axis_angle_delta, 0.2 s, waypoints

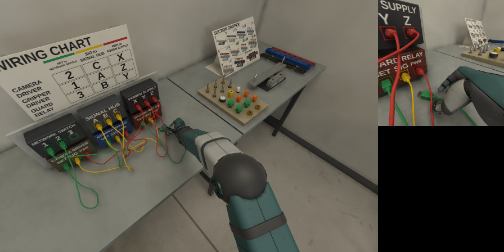R 255 751 18, -35 56 -75, 85 52 0, 16, tips 15 25 125, 15 69 125, 7 44 74. Base. Head 53 49. Camera -12 236 698, 40 52 -75, 79 -61 0

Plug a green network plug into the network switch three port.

position: -0.4 0.5 0.1; rotation: 0.24 -0.13 -0.96 0.4; gripper: 1.6; thumb: 0.0 -0.2 0.0; index: 0.0 0.0 0.0; middle: 0.0 0.0 0.0
base: 0.0 0.0 0.0
